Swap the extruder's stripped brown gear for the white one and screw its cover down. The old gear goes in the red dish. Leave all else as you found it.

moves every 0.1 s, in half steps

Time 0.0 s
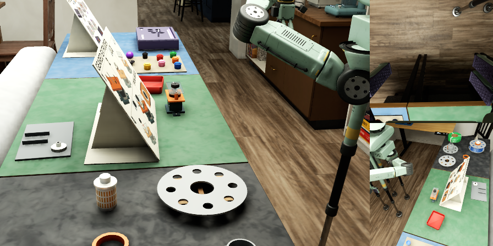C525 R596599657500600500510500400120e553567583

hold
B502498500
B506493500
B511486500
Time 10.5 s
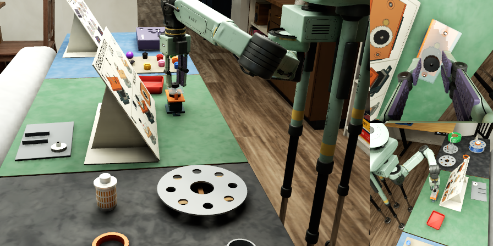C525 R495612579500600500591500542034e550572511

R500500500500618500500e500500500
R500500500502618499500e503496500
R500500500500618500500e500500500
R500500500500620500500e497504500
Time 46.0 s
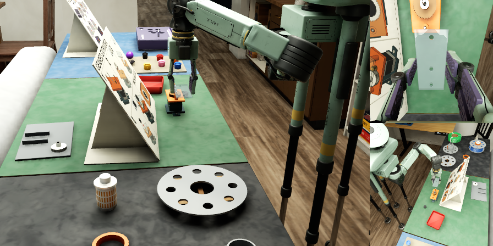C525 R501611555500600501599500512047e573572504

R521554420e569520487
R518568433
R511574450
R506564471
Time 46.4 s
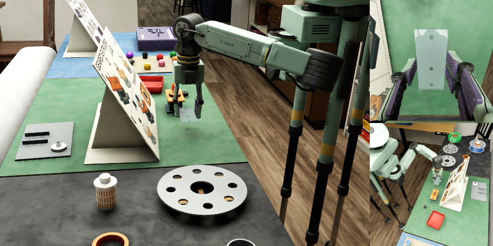C525 R505625540500600500599500513047e585580501

R503544488
R500524497
hold
hold
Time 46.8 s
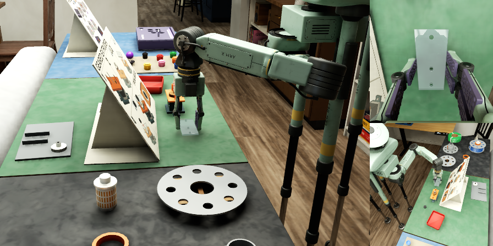C525 R505631539500600500599500513047e586583500

hold
hold
R500508500
R500516500
R500516500
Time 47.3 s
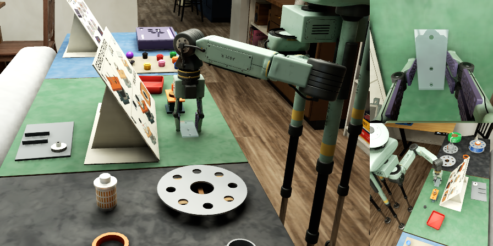C525 R505633539500600500599500513047e586584500

R500512500
R500508500
R500504500500500500515
R500502500500500500513
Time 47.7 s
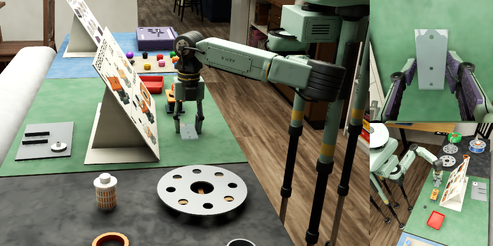C525 R505634539500600500599500513052e586584500

hold
R500500500
hold
hold
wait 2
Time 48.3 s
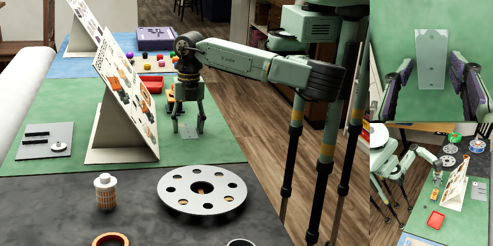C525 R505634539500600500599500513060e586585500

R500486500
R499470506500500500493
R495452524
R488440548
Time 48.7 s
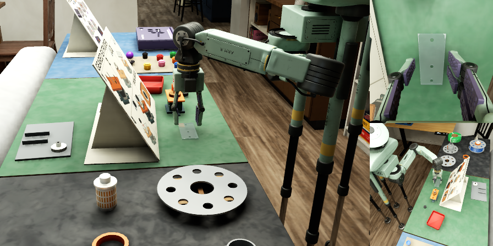C525 R504626542500600500599500513053e584581501

R482440570
R477446581
R476454589
R476462594
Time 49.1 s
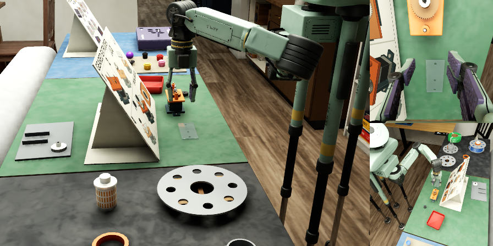C525 R500616558500600499599500513053e571571505

R476472596
R477482591
R485500568
R490514544
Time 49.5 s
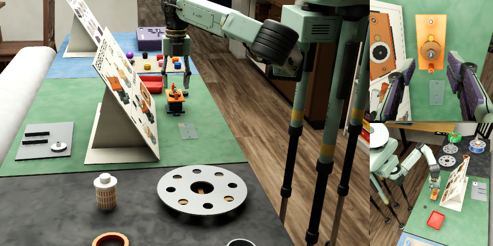C525 R495613577500600499599500513053e557564511

R495514521
hold
hold
hold
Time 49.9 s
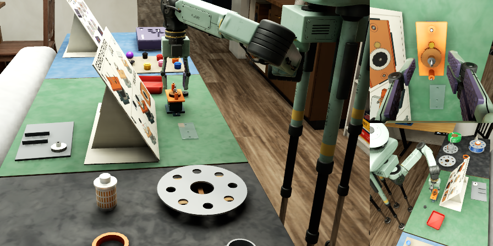C525 R495614579500600500599500513053e555564512

hold
hold
R500514500
R498526501
R498526501
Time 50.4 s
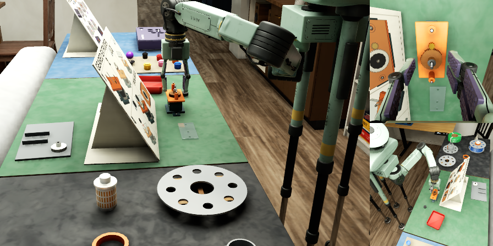C525 R495617579500600500599500513053e554566512

R501520502500500500480
R502512499
R500506500
R500502500
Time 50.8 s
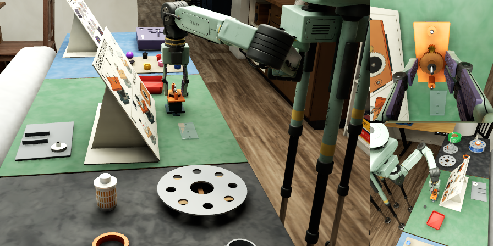C525 R495620579500600500599500513041e554567511

hold
hold
hold
R500500500500500500494
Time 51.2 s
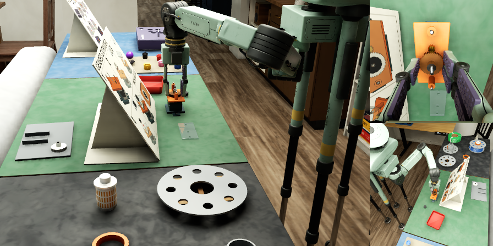C525 R495620579500600500599500513038e554567511

hold
hold
R500490500
R500478500
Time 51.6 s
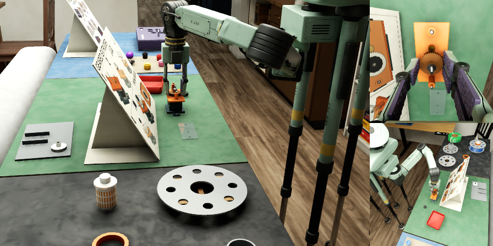C525 R495619579500600500599500513038e554567511

R500464500
R500452500
R498448504
R493450515
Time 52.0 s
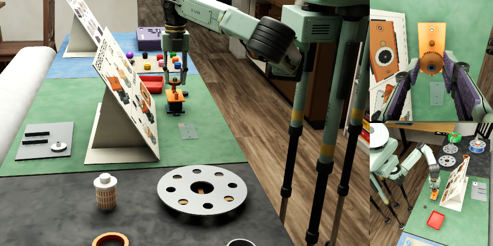C525 R494608580500600500599500513038e555563513

R479466542e449496525
R467486571e422502539
R457502590
R454510597e408504561
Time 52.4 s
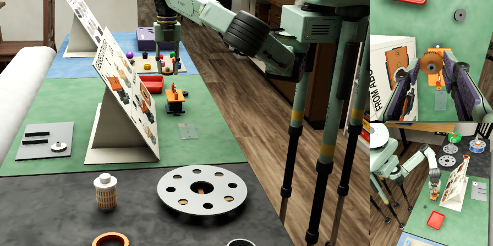C525 R487606595501600499599499513038e541561521

R453516598e402522563
R451526597
R451532597501502502500
R451534597
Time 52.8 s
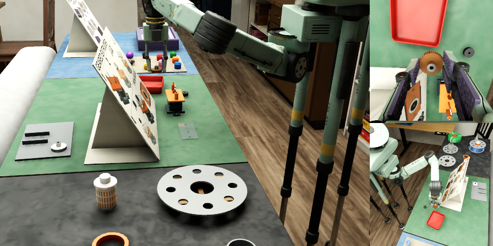C525 R477611616501600499599499512038e522564537

R456540589
R460546581
R472546560
R483540534
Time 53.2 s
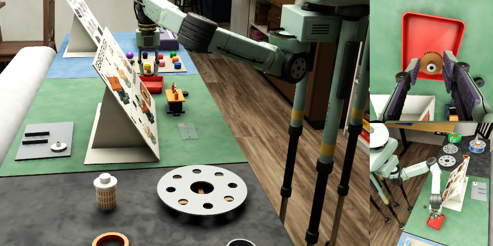C525 R470621631501600499599499512038e511567551

R492522513
R497508502
hold
hold
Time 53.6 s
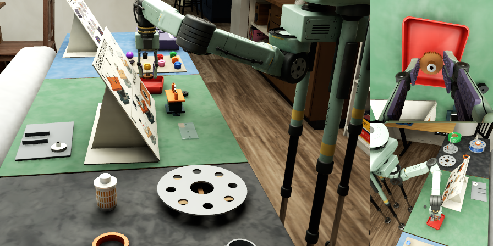C525 R469623632500600500599500512038e510568552

R501522502
R504544505
R502550503
R500538500
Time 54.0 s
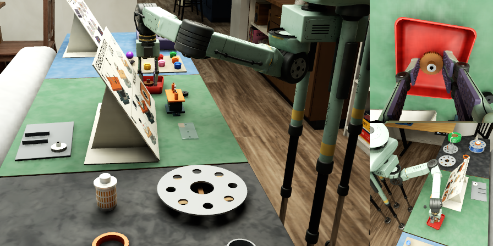C525 R469631633500600500599500512038e508572552

R500522500
R500510500500500500514
R500500500500500500512
hold
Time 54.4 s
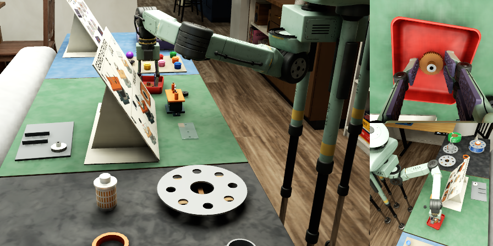C525 R469633633500600500599500512046e508573551

hold
hold
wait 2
R500494500
R500482500e500484500
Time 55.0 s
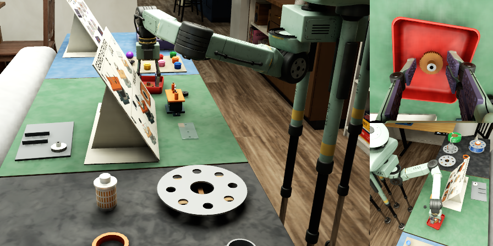C525 R469632633500600500599500512050e508573551

R500466500e500468500
R501454502e500458500
R501448502e501454502
R500454500e500458500
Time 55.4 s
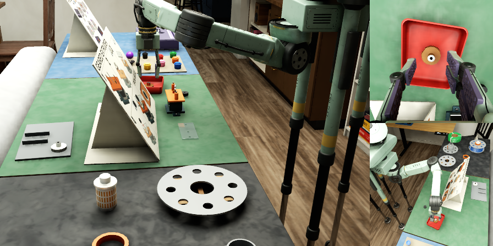C525 R469621633500600500599500512050e508564552

R500462500e500460500
R500474500e499466498
R500488500e499480498
hold
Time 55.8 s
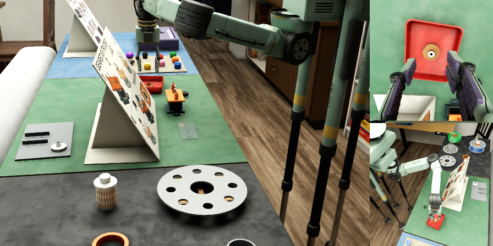C525 R469617633500600500599500512050e508557551

hold
hold
hold
R492478499500508500506
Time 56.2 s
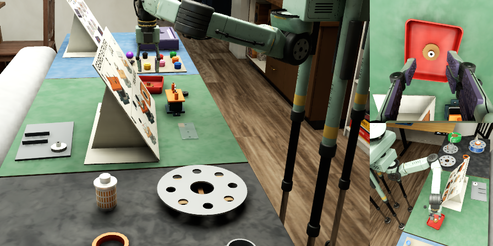C525 R469617633500600500599500511050e508558551

R479458495500514500500
R457440492500522500500
R435434488500528500500
R419434484500532500500
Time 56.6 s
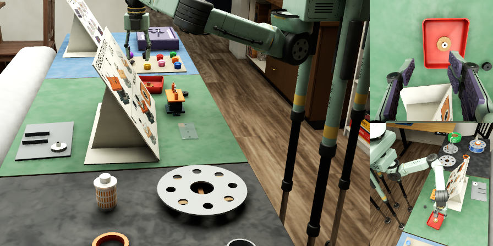C525 R458604631500600500600500493056e507555555

R414436480500532500500
R413438479500532500500
R417442481498530501500
R435454485500524503500
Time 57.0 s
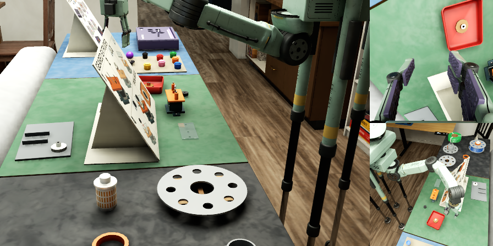C525 R440591627501600500596499471056e504553566

R459466490500518503500
R481480494
hold
hold
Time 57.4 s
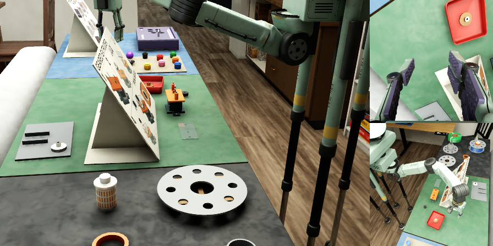C525 R437587626501600500594500465056e504552571

hold
R520502498500494500500
R545504494500488500500
R575506491500482500500
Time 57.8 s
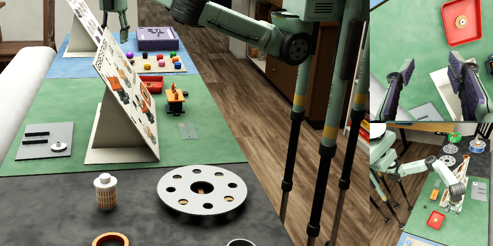C525 R443588625500600500596500471056e505551566

R592510488500476500500
R602512488500474500500
R605510486500474497500
R607510487500474497500
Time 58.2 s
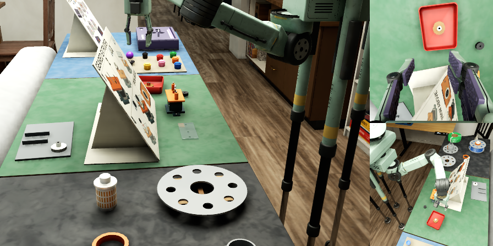C525 R465590622499600500599501489056e513548550

R611512486500472497500
R609512488500472497500
R602510488500474497500e526512454
R582508490500480497500e514522465
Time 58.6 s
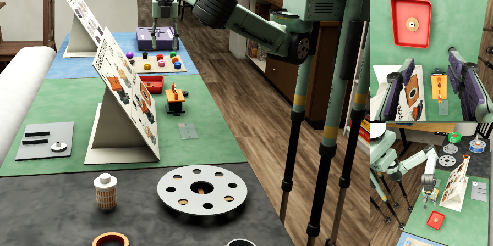C525 R487593620499600500600501508056e521547538

R556506492500486497500
R528502495
R509500499500498497500
hold
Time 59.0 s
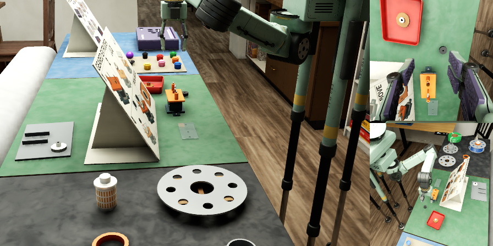C525 R493593619500600500599500513056e523548535

hold
hold
B500502500
B500505500
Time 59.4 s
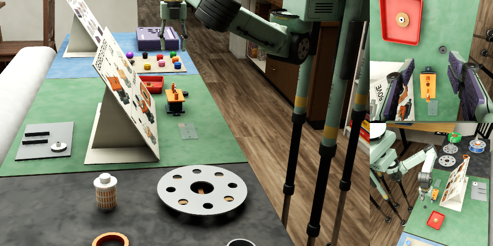C525 R492593619500600500599500513056e523548535

B501508500
B502511500
R500500500 B502514500
B502516500
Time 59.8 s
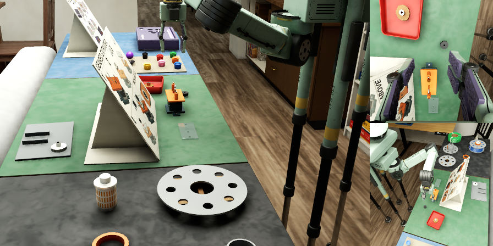C525 R492593614500600500599500513056e523548530

B502519500
B503522500
B504525500
B504528500
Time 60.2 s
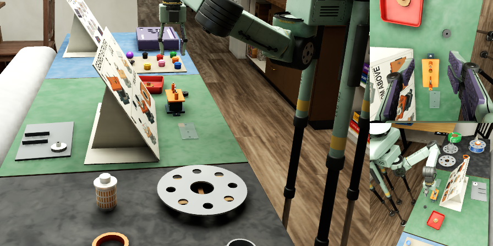C525 R492593603500600500599500513056e523548521

B504531500
B504532500
B505534500
B505536500
